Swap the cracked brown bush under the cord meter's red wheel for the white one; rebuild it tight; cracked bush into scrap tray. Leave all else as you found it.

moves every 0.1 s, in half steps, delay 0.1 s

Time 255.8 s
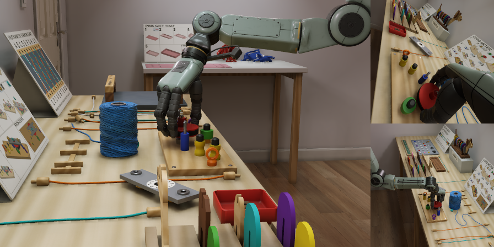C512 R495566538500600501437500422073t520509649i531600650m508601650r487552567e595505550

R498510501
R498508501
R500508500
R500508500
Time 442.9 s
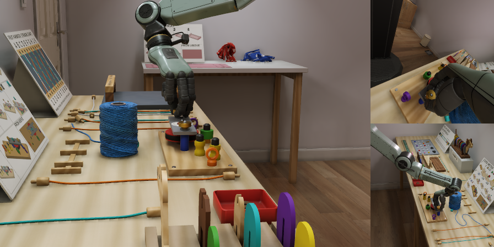C512 R493559558500600499546500411021t520535649i531576650m508575649r487549578e552470564

Rt502524492i498488496m500489496r500500497
Rr500500497
Rt502525492r500501497
R501498498500502500500
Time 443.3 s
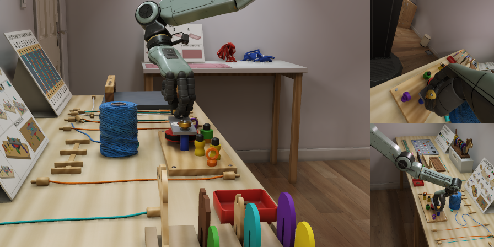C512 R493559558500600499546500411020t520536648i531575650m508575649r487548573e552470564

R502498499500512500500r500501497
R502500499500524500500
R502500499500540500500r500501497
R500500500500554500500
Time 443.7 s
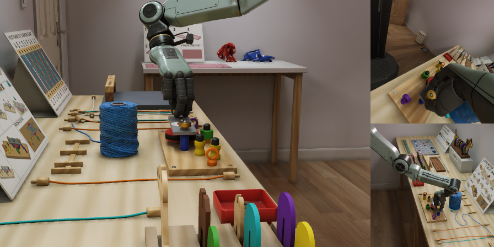C512 R493559558500600500533500406020t519536648i531575649m508575649r487550570e556474564

R500500500500562500500
R499500498500568500500r500501499
R499500498500572500500
R501500498501576502500
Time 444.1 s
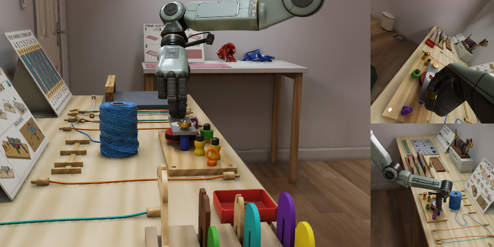C512 R493559558501600500485500401020t519536648i531575649m508575649r487551568e571488563

R499500498501580502500
R499500498501578502500
R499500498501576502500
R499500498501572502500t505525492
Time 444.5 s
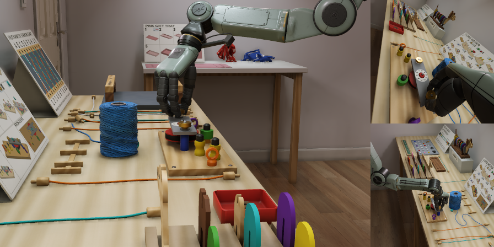C512 R493559558500600500437500422020t518536648i531574649m508575650r487551567e589499558

R499500498501566502500
R499500498501562502500
R499500498501560502500
R499500498502558501500
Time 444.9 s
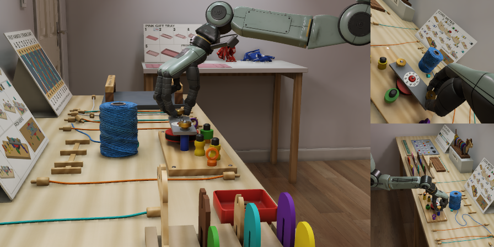C512 R493559558500600500405500469020t518536648i531574649m508575650r487551567e602504551

R498500499502556501500
R498500499500554500500
R498500499500554500500
R498500499502556499500
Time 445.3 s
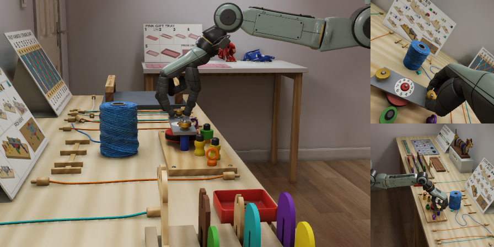C512 R493559558500600500400500507020t518536648i531574649m508575650r487551567e608506548

R498500499502556501500t506525492
R498500499502554501500
R498500499502556499500
R498502499501558498500
